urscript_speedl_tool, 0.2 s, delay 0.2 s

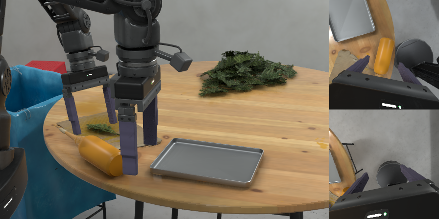R -48 409 862, 0 100 0, -25 0 -97, 110. L -188 539 1306, 17 96 -20, -77 0 -63, 98. Camera 1402, -1 36 93, 100 2 0

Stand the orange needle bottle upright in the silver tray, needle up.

speedl(in_tool([0.000, 0.000, 0.000, 0.00, 0.00, 0.00]), a=5) # right
rq_move(0) # right
speedl(in_tool([-0.001, -0.002, 0.125, -0.01, 0.35, 0.04]), a=5) # left
rq_move(27) # left
